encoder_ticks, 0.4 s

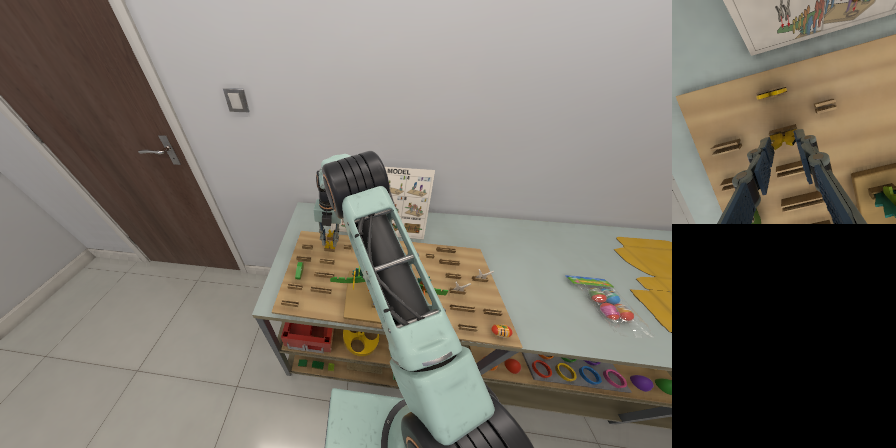R joints -30 58 -12 69 12 54 17, 606 245 76, 1 0 -100, -2 -100 0, 31. Torso joints 353. Base. Camera 2 145 735, 73 9 -68, 12 -99 0
1712,2703,1917,2836,2184,2659,2245,31,353,0,0,2048

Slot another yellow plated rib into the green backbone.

1710,2664,1913,2848,2178,2686,2246,23,353,0,0,2048
